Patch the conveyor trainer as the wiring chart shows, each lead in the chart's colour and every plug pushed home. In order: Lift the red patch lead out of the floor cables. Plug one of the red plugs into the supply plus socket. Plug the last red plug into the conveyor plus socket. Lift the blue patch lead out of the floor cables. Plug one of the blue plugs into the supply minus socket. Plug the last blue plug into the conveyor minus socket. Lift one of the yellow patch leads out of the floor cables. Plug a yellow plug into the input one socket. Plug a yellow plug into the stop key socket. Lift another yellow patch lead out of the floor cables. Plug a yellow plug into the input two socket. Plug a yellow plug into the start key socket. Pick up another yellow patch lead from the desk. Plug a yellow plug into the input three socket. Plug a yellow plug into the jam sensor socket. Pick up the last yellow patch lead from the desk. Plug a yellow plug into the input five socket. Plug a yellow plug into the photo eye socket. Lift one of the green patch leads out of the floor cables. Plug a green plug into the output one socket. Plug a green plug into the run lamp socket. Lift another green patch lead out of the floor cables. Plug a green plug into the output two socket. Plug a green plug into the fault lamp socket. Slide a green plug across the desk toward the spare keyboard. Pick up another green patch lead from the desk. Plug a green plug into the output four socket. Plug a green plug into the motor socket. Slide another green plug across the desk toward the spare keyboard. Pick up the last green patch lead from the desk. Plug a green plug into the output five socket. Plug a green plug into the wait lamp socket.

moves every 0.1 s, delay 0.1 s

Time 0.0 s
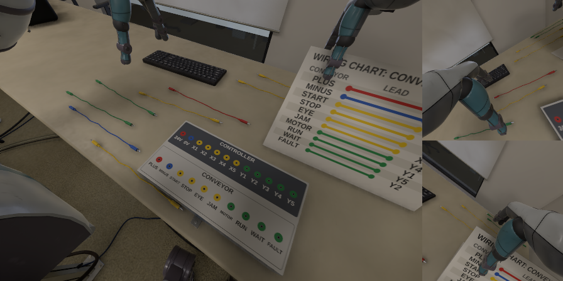C555 R575553350500600499545501589119t521486652i530630654m506630655e641534248 L456548359500600501454500411119t522514652i530370654m506370654e350556313 E527555

hold
R500498500e499503501 L500498500e497495498
R500492500e496509504 L500493500e495485496
R500485499e493509506 L500485499e493475494
R500479499e491504506 L500479499e494469494
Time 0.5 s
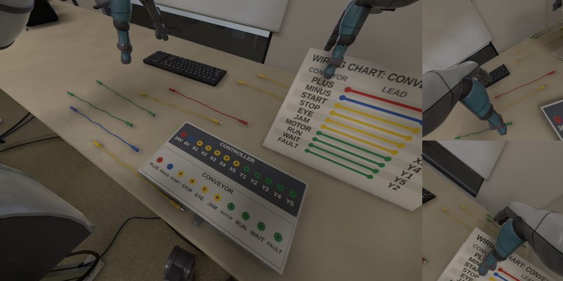C555 R575553351500600500545501589119t521486652i530630654m506630655e640537249 L456548359499600500454500411119t522514652i530370654m506370654e349555312 E527555

R499474499e490498506 L500474499e496469495
R499471500e490494506 L500470500501500499500e499471498
R500473500500500499500e491492505 L500472500e500474499
R501477501e493490503 L500476501e500477500
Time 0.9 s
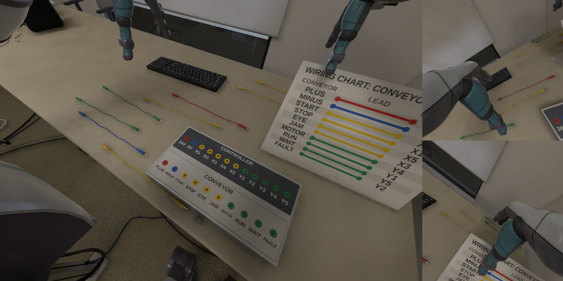C555 R576551353500600500544500590119t521486652i530630654m506630655e637547255 L457546362500600501454501411119t522514652i530370654m506370654e349551314 E527555

R500481500e494491502 L500480501e501480500
R500479500e494490502 L500480500e501481500
R500481500e494490502 L500481500500500500500e501481500
R500481500e495489501 L500481500e501482500
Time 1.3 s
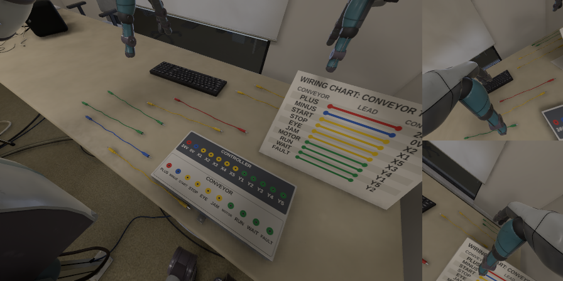C555 R577550355500600500544500590119t521486652i530630654m506630655e635551257 L458546363500600501454501411119t522514652i530370654m506370654e350551315 E527555

R500481500e494489502 L500480500e502482501
R500480501e494489502 L500481500e501482500
R499481500e493490502 L500480500e501482500
R500480500e493490502 L500480500e501480500
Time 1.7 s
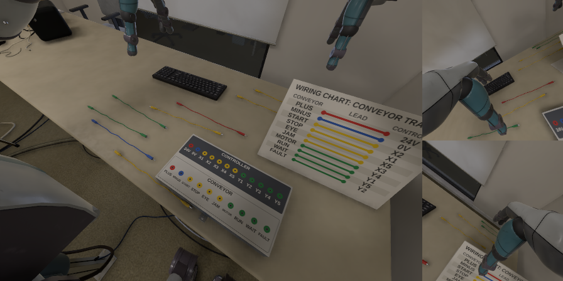C555 R578551357500600500544500590119t521486652i530630654m506630655e634555260 L459546365500600501454501411119t522514652i530370654m506370654e351552317 E527555

R500480500e492491502 L500480500e501480500
R500483500e491493502 L500482500e500480499
R500487501e491496501 L500486501e498480496
Re491503502 L500493501e498486497
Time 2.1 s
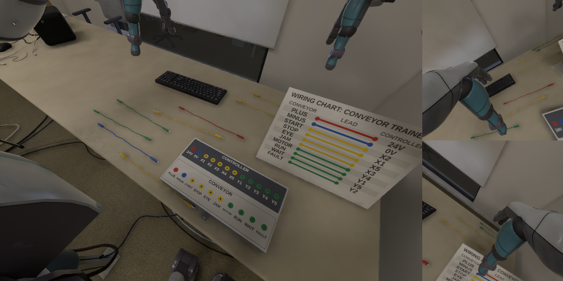C555 R579552359500600500545500590119t521486652i530630654m506630655e632561263 L460547367500600501454501411119t522514652i530370654m506370654e353554319 E527555

R500500500 L501499500499500500500e501495500
Re496506503 L501501500
R500499501500500500500 L500499501500500500500
hold
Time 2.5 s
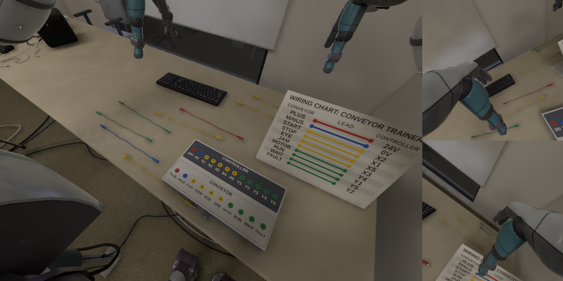C555 R579554359500600499544501590119t521486652i530630654m506630655e630565264 L460549368500600500454500411119t522514652i530370654m506370654e352553319 E527555

hold
Lm500501500
Li498500500m500515501
Li495500500m500552485
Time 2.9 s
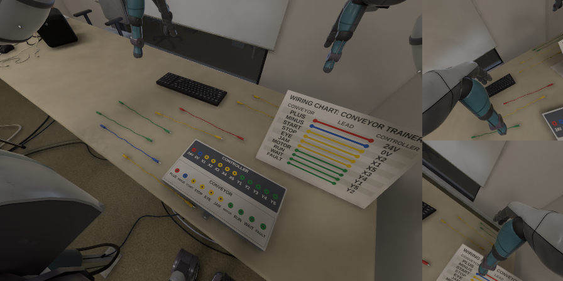C555 R579554360500600500545500590119t521486652i530630654m506630655e630565264 L460549368500600500454500411119t522514652i529370654m506374655e353553319 E527555

Li493500499m502569456
Li494500499m503552446
Lm502522461
hold
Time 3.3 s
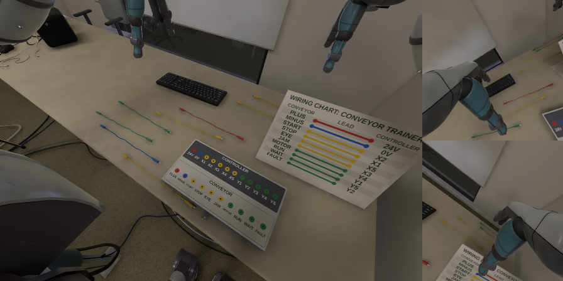C555 R579554360500600500545500590119t521486652i530630654m506630655e630565264 L460549368500600500454500411086t522514652i522371653m508445602e353553319 E527555

Lm500502492
Lm500500494
hold
hold
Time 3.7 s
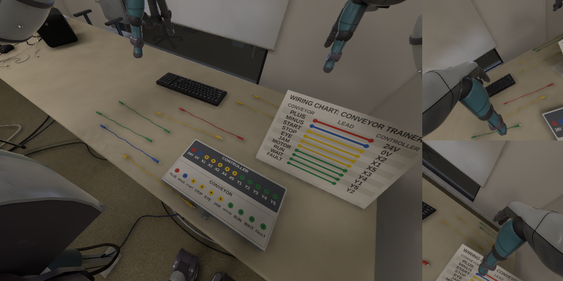C555 R579554360500600500545500590119t521486652i530630654m506630655e630565264 L460549368500600500454500411085t522514652i522371653m508446593e353553319 E527555

hold
Ri499500500m500494500
Ri496500500m500465495
Ri494500499m501435470
Ri493500499m502439449
Rm503465448
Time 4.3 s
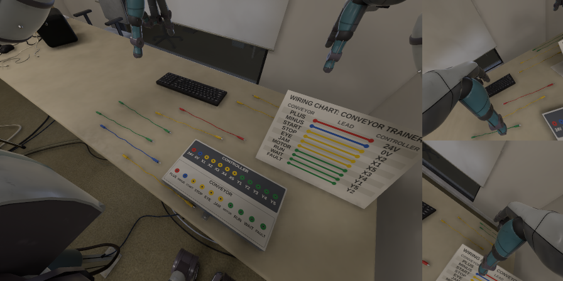C555 R579554360500600500545500590103t521486652i526629653m505590646e630565264 L460549368500600500454500411085t522514652i522371653m508446593e353553319 E527555

hold
hold
Rm500499497
hold
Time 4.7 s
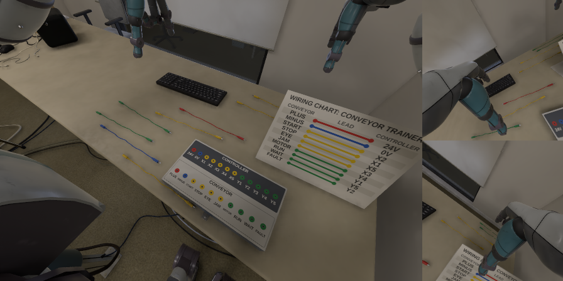C555 R579554360500600500545500590085t521486652i521629653m508555594e630565264 L460549368500600500454500411085t522514652i522371653m508446593e353553319 E527555

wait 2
B497502499
B490506498
L499500499 B480512496
B470519494
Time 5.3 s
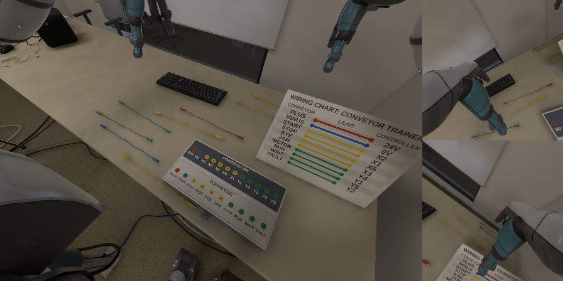C556 R579555359499600499545501590085t521486652i521630653m508554594e627565262 L460549368499600500454500411085t522514652i522371653m508446593e350553317 E527555

B461525492
B453529490
B447533489
B444535488
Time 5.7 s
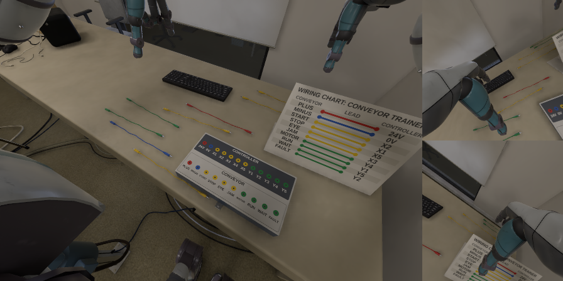C555 R579554359500600499544501590085t521486652i521630653m508554594e629565264 L460549368499600500454500411085t522514652i522371653m508446593e352553319 E527555

B442537487
B442537487
B444535488
R500500500 B448533489
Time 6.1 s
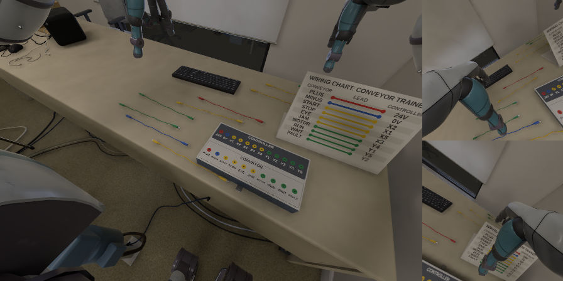C555 R579554360500600500545500590085t521486652i521629653m508554594e627565262 L460549368499600500454500411085t522514652i522371653m508446593e350553318 E527555

B453530490
B460525491
B468519493
B478514495
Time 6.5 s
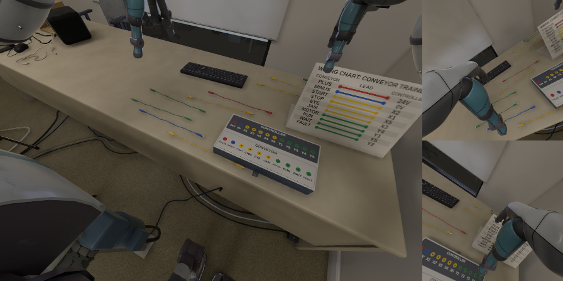C555 R579554359500600500545500590085t521486652i521629653m508554594e630565264 L460549368500600501454500411085t522514652i522371653m508446593e353553319 E527555

B488508497
hold
hold
hold
